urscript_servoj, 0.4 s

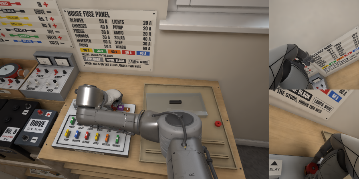R joints 60 21 -81 79 30 -89 115, 703 -53 60, 0 0 -100, 79 -61 0, 12, tips 15 31 134, 17 72 136, 7 47 73, -11 44 64. L joints 98 41 -49 93 70 -105 66, 688 70 619, 0 0 -100, -100 0 0, 104, tips 9 10 133, 25 -112 135, 7 -113 135, -11 -113 131. Torso joints 834. Base. Camera 257 -187 711, 65 4 -76, 2 -100 -3
servoj([1.0518, 0.3603, -1.4085, 1.3799, 0.5252, -1.5567, 2.0126]) # right
rq_move(226) # right
set_thumb([0.015, 0.031, 0.134]) # right
set_index([0.017, 0.072, 0.136]) # right
set_middle([0.007, 0.047, 0.073]) # right
set_ring([-0.011, 0.044, 0.064]) # right
servoj([1.7112, 0.7226, -0.8499, 1.6308, 1.2140, -1.8359, 1.1467]) # left
rq_move(0) # left
set_thumb([0.009, 0.010, 0.133]) # left
set_index([0.025, -0.112, 0.135]) # left
set_middle([0.007, -0.113, 0.135]) # left
set_ring([-0.011, -0.113, 0.131]) # left
set_torso([0.834])
set_base([0.000, 0.000, 0.0000])

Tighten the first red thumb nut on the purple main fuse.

servoj([1.0524, 0.3580, -1.4099, 1.3780, 0.5253, -1.5583, 2.0121]) # right
rq_move(211) # right
set_thumb([0.014, 0.027, 0.134]) # right
set_index([0.017, 0.075, 0.135]) # right
set_ring([-0.011, 0.043, 0.064]) # right
set_base([0.000, 0.000, 0.0003])
